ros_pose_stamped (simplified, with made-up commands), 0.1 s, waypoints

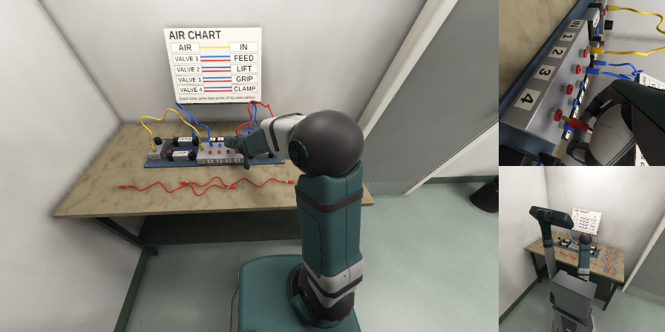R 634 222 938, 72 -28 -64, 36 93 0, 1, tips 18 35 106, 19 57 107, 7 45 62. Base. Head 0 49. Camera 18 172 1473, 66 0 -75, -1 -100 0
pose: {position: {x: 0.6340, y: 0.2224, z: 0.9376}, orientation: {x: 0.165, y: 0.891, z: -0.078, w: 0.416}}
gripper: {position: 0.0014}
thumb: {thumb_x: 0.0183, thumb_y: 0.0345, thumb_z: 0.1056}
index: {index_x: 0.0186, index_y: 0.0571, index_z: 0.1070}
middle: {middle_x: 0.0067, middle_y: 0.0448, middle_z: 0.0624}
base: {forward: 0.0000, left: 0.0000, turn_left: 0.000}
head: {pan: -0.007, tilt: 0.849}

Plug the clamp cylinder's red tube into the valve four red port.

pose: {position: {x: 0.6342, y: 0.2244, z: 0.9307}, orientation: {x: 0.165, y: 0.891, z: -0.080, w: 0.414}}
gripper: {position: 0.0009}
thumb: {thumb_x: 0.0196, thumb_y: 0.0425, thumb_z: 0.1023}
index: {index_x: 0.0205, index_y: 0.0483, index_z: 0.1012}
middle: {middle_x: 0.0068, middle_y: 0.0450, middle_z: 0.0620}
base: {forward: 0.0000, left: 0.0000, turn_left: 0.001}
head: {pan: -0.020, tilt: 0.853}
